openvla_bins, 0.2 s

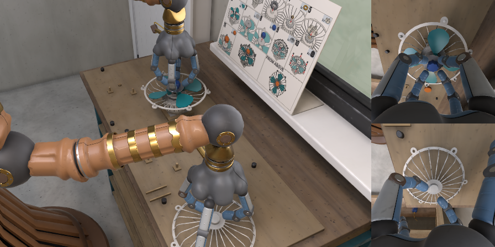R 69 218 884, 0 76 65, 94 22 -25, 39, tips 0 -29 163, 146 0 158, 0 29 163, -143 0 160. L -34 -140 1205, 0 76 65, 13 -64 75, 42, tips 0 31 178, 31 0 179, 0 -31 179, -30 0 179. Base. Camera 819, 0 -76 -65

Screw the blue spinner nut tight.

128 128 128 128 128 128 50 128 128 128 128 128 128 128 128 128 128 128 128 127 128 128 129 83 89 55 128 128 128 128 128 128 128 128 128 128 128 128 128 128 128
